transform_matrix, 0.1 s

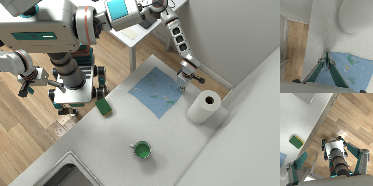R 411 81 222, 0 0 -100, 0 -100 0, 144. L 329 800 28, 6 6 -100, 71 -70 0, 2. Camera 823 507 1085, -41 3 -91, 4 100 1
right matrix: 1.000 0.000 -0.002 0.411 0.000 -1.000 0.000 0.081 -0.002 0.001 -1.000 0.222; gripper: 0.144
left matrix: 0.702 0.709 0.065 0.329 0.707 -0.705 0.063 0.800 0.090 0.002 -0.996 0.028; gripper: 0.002

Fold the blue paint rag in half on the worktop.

right matrix: 1.000 0.000 -0.002 0.411 0.000 -1.000 0.000 0.081 -0.002 0.000 -1.000 0.222
left matrix: 0.713 0.701 0.015 0.343 0.696 -0.710 0.108 0.787 0.086 -0.066 -0.994 0.075; gripper: 0.001
